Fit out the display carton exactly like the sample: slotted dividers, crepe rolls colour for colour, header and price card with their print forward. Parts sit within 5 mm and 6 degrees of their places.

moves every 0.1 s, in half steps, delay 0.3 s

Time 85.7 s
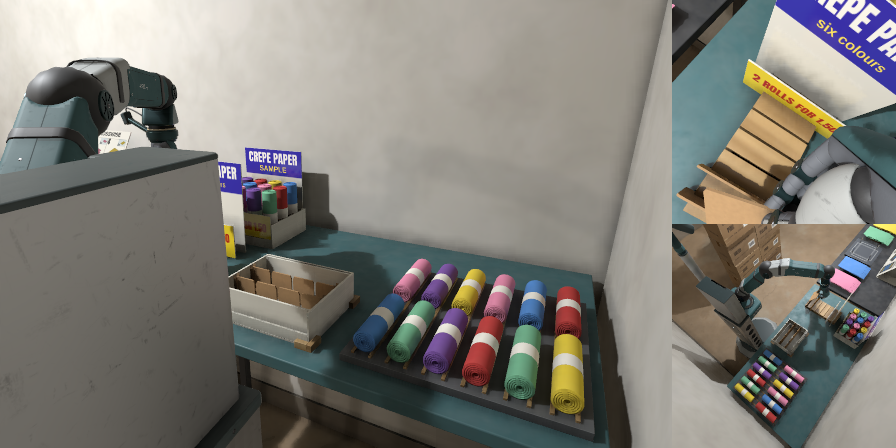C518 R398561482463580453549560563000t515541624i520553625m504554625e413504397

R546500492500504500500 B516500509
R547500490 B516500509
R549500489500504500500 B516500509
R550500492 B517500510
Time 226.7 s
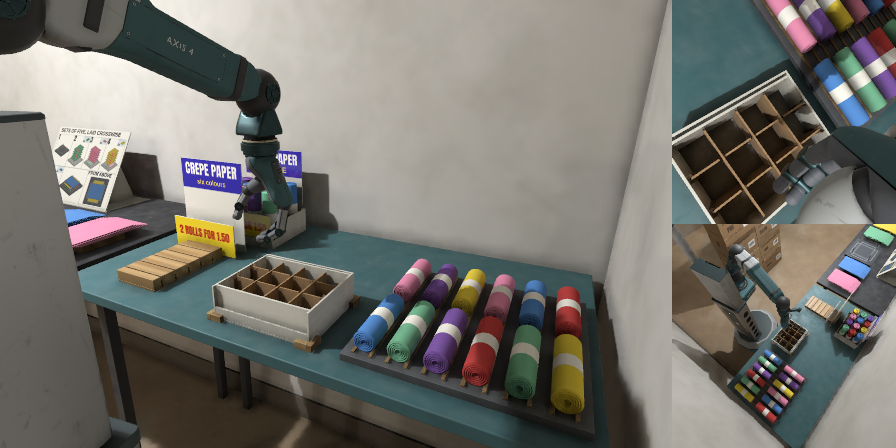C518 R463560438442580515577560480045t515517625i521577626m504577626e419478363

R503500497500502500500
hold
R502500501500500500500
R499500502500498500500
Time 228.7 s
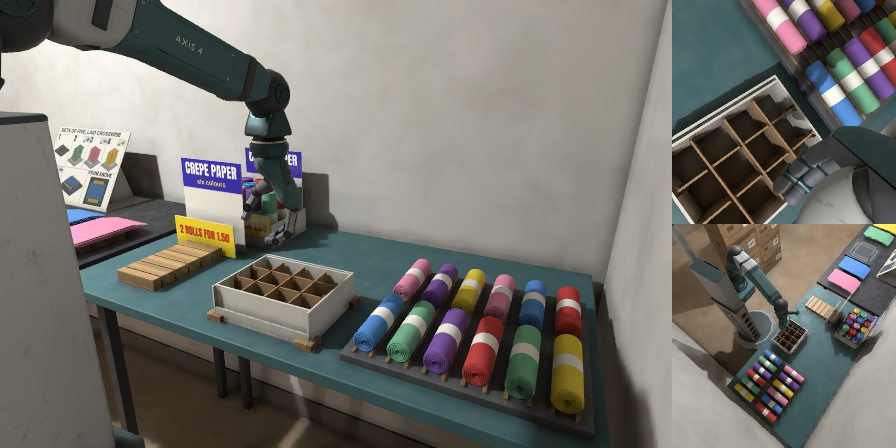C518 R467560436442580517577560478045t515517625i521577626m504577626e421478362

R472500515500494500500 B500500480
R470500517500492500500 B500500479
R468500516500492500500 B500500479
R468500516500492500500 B500500478
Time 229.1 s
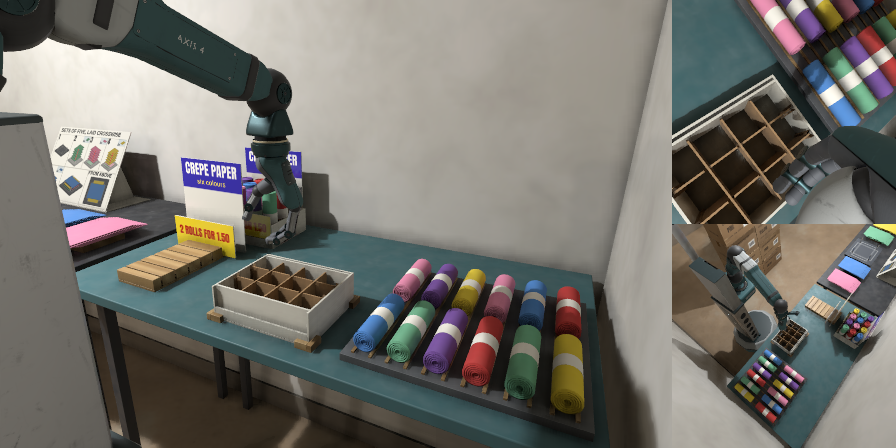C518 R468560436442580517576560477045t515517625i521577626m504577626e422477362

R465500519500492500500 B500500477
R465500519500492500500 B500500476
R462500519500490500500 B500500476
R463500520500490500500 B500500476
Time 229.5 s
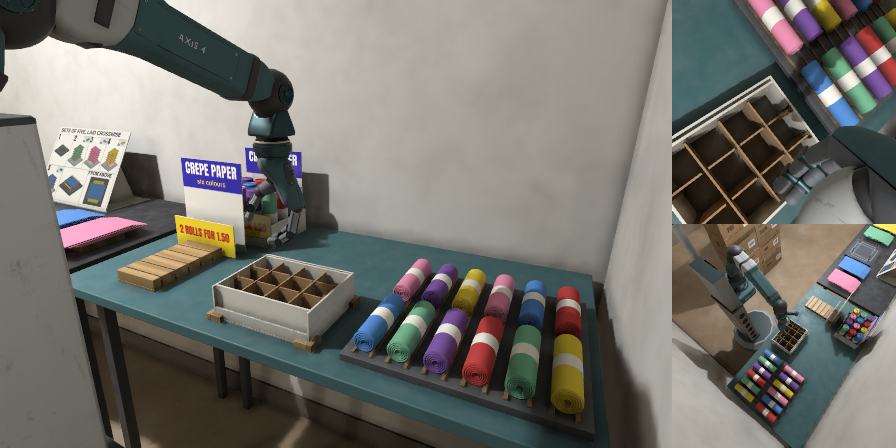C518 R468560435442580518576560477045t515517625i521577626m504577626e422477362

R461500521500490500500 B500500476
R461498520500490500500 B500500475
R461498521500490500500 B500500474
R462500522500492500500 B500500474
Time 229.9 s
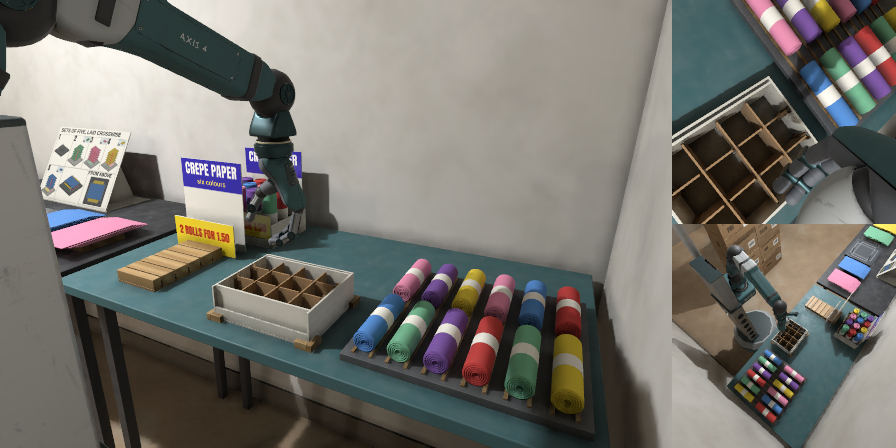C518 R469560435442580518576560476045t515517625i521577626m504577626e422477362

R459500522500492500500 B500500474
R457500522500490500500 B500500474
R457500523500490500500 B500500474
R458500524500490500500 B500500475
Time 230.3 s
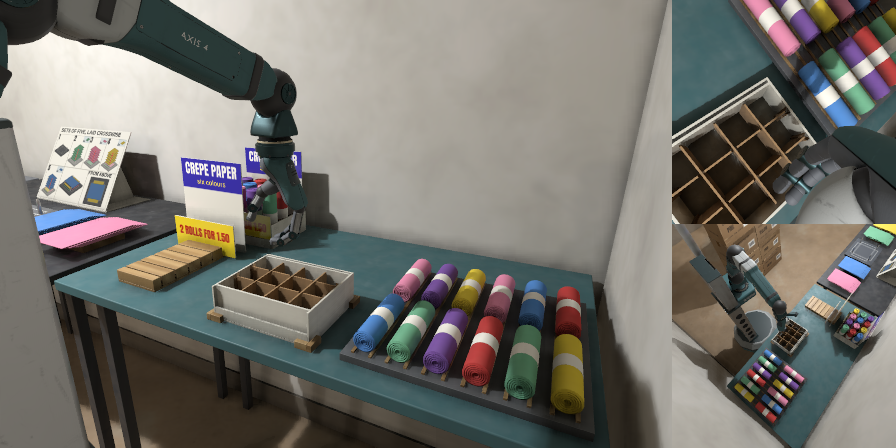C518 R470560435443580518576560476045t515517625i521577626m504577626e423476362

R459500522500490500500 B500500474
R458500521500490500500 B500500474
R458498522500490500500 B500500474
R459498522500490500500 B500500475
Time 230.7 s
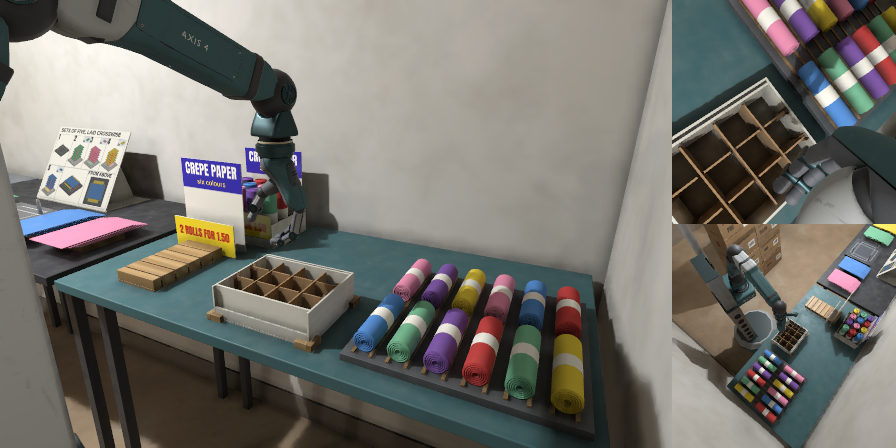C518 R470560435443580518576560476045t515517625i521577626m504577626e423475362

R459500523500490500500 B500500475
R460500521500490500500 B500500475
R460500522500490500500 B500500476
R460500522500490500500 B500500476
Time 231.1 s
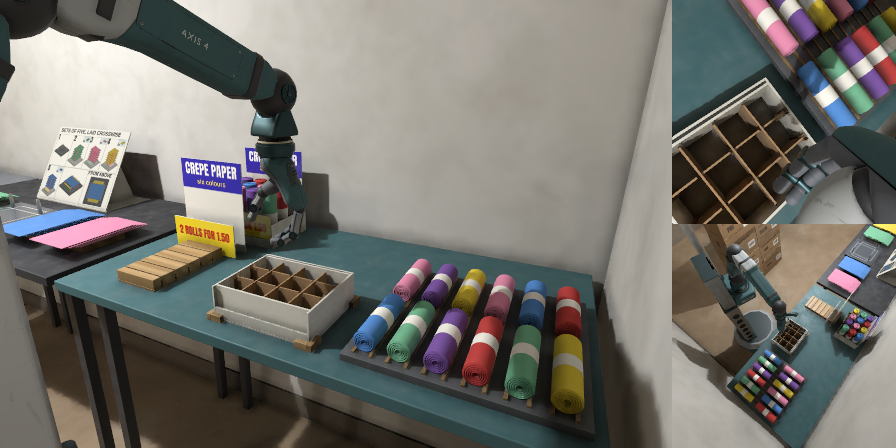C518 R470560435443580519576560476045t515517625i521577626m504577626e423475362

R459500522500490500500 B500500477
R461500521500490500500 B501500477
R463500520500490500500 B501500478
R464500519500490500500 B500500478
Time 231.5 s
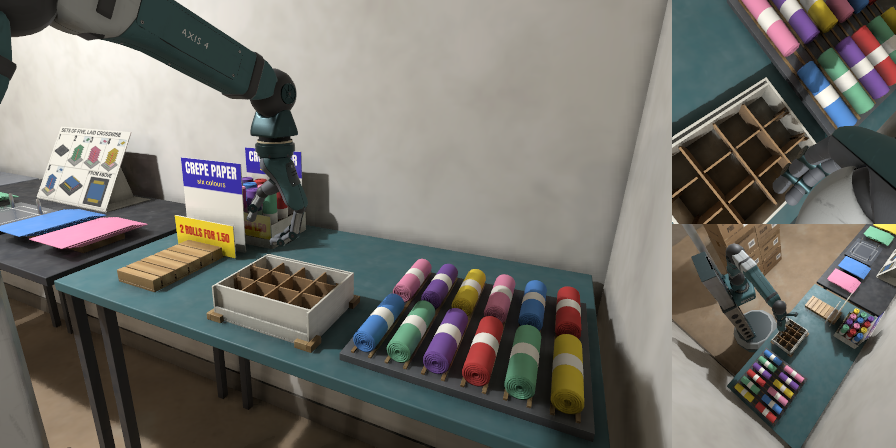C518 R470560435443580518576560476045t515517625i521577626m504577626e423474362

R464500517500492500500 B499500479
R465498518500492500500 B500500480
R467498519500492500500 B500500481
R467500520500492500500 B500500482
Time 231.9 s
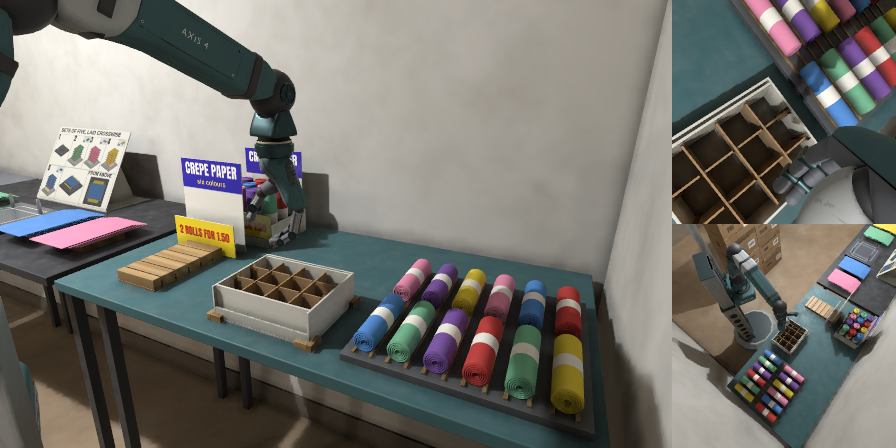C518 R469560435443580518576560476045t515517625i521577626m504577626e423474363

R468500516500492500500 B500500483
R469500515500492500500 B500500484
R471500516500494500500 B500500484
R474500513500494500500 B500500485
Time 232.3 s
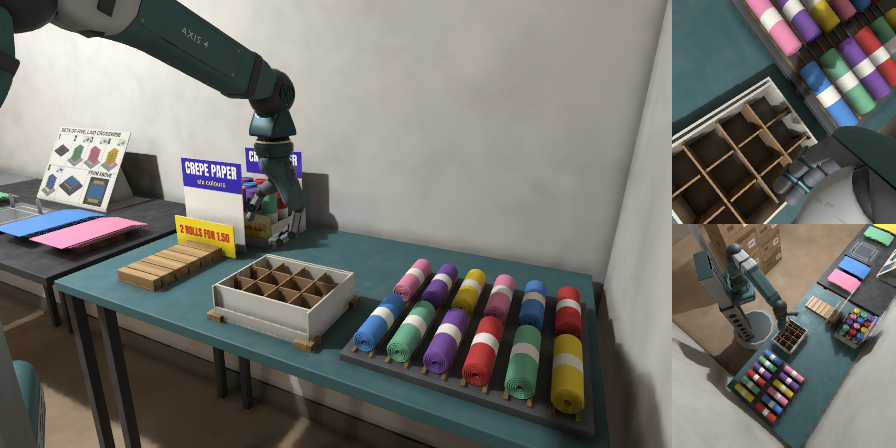C518 R469560435443580518576560476045t515517625i521577626m504577626e423473363

R475500512500494500500 B500500487
R475500512500494500500 B500500488
R478500512500494500500 B500500489
R481500511 B500500490
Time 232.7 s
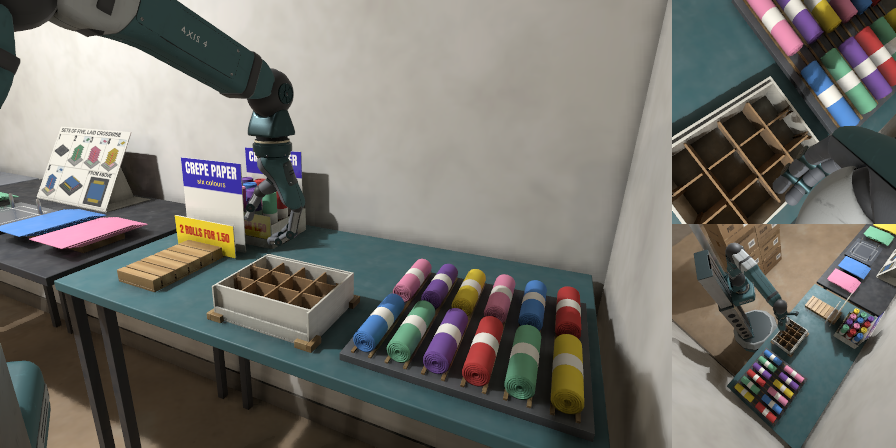C518 R468560436443580518576560477045t515517625i521577626m504577626e423473363

R482500510500496500500 B500500491
R483500508500496500500 B500500492
R486500508500496500500 B500500493
R487498506 B500500495
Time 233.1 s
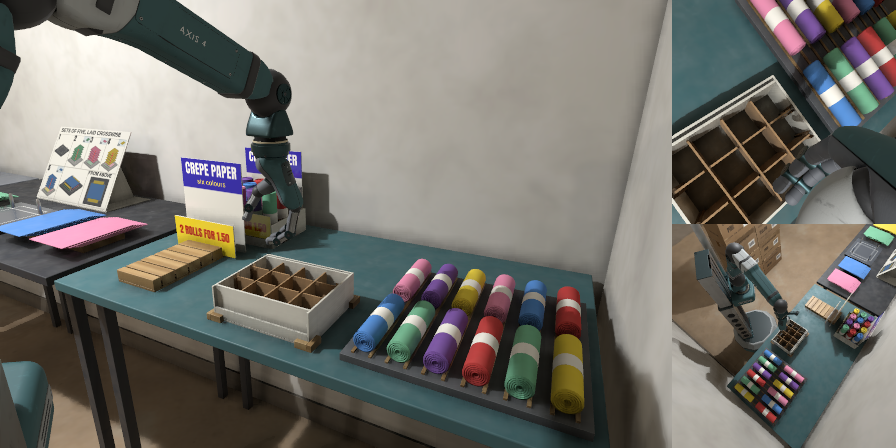C518 R467560436442580517577560477045t515517625i521577626m504577626e423473363

R489498507500498500500 B500500496
R490500506500498500500 B500500497
R494500503500498500500
R495500501500498500500
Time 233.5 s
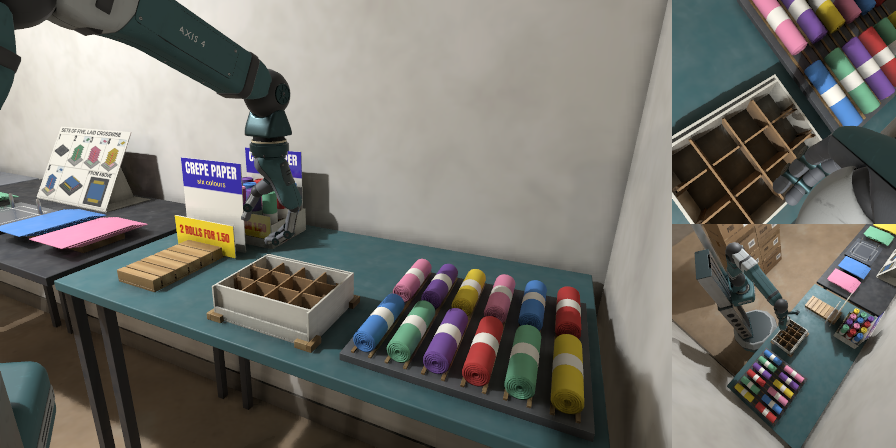C518 R467560436442580517577560478045t515517625i521577626m504577626e423472363

R495500501
R496500502
hold
hold
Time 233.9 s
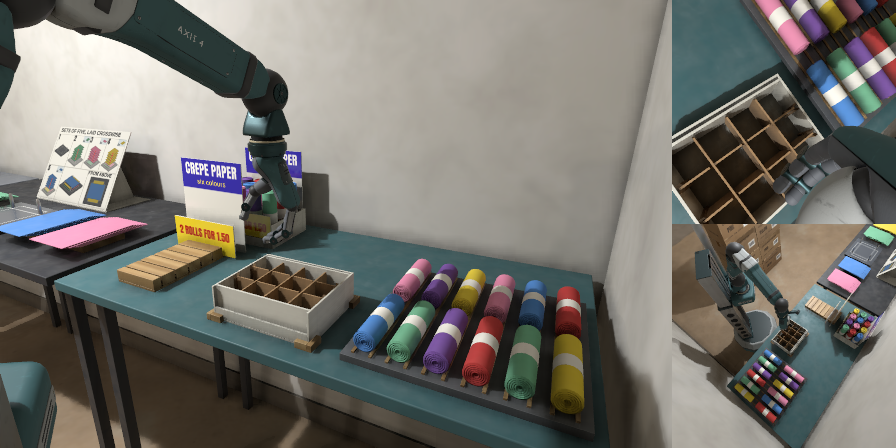C518 R466560437442580517577560478045t515517625i521577626m504577626e423472363

R518500489504504498500
R541498477505506496500
R564498461508510493500
R579500451510512490500
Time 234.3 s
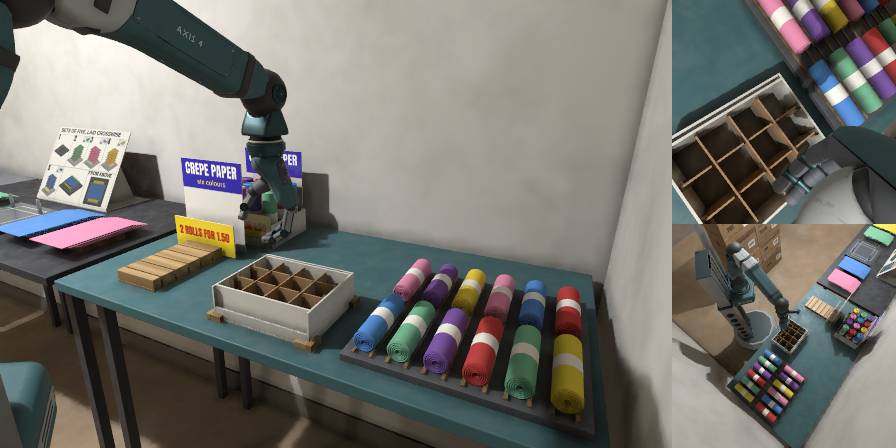C518 R465560437442580516577560479045t515517625i521577626m504577626e423472363

R586502444512514488500
R587502442512514488500
R589502443511514485500
R589504443511514485500
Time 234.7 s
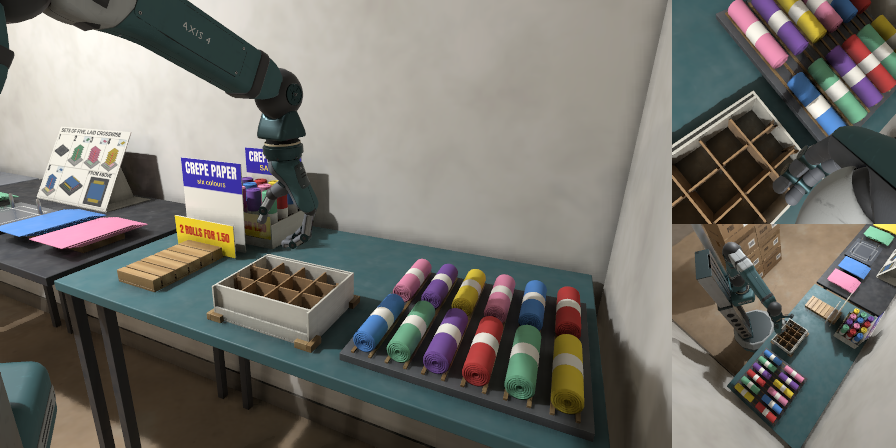C518 R477560430447581525578558477045t515517625i521577626m504577626e425471359

R591504442508512486500
R592506440508512486500
R592508440507512483500
R591512439507512483500
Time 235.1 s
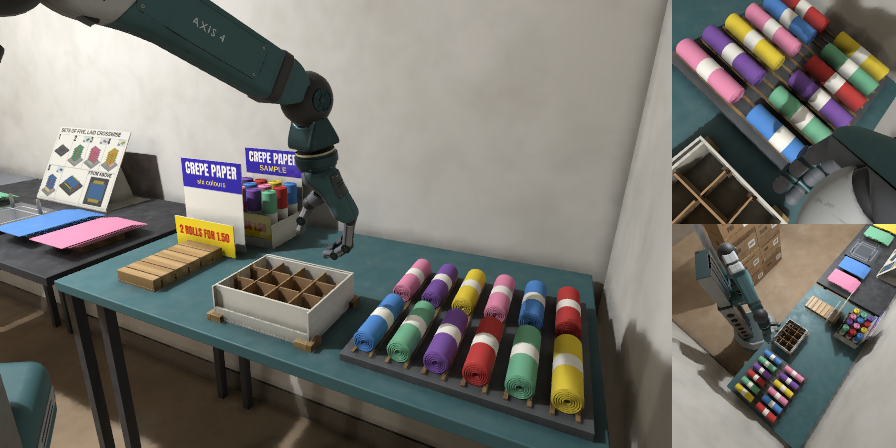C518 R496560419458584536581552473045t515517625i521577626m504577626e428471353

R591512439506510482500
R591514442505510484500
R590516444505510484500
R589520446503510483500
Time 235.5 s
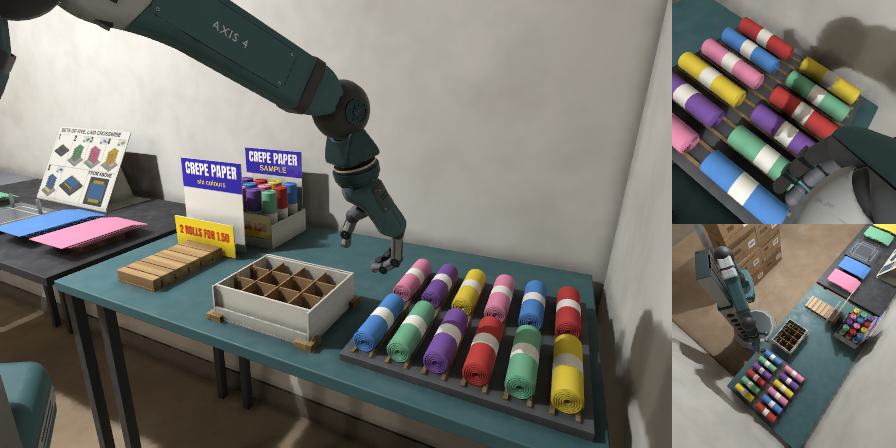C518 R515562408471585543584545468045t515517625i521577626m504577626e433472350

R591520447504508481500
R592522445504508481500
R590524444503508483500
R590528444501508482500
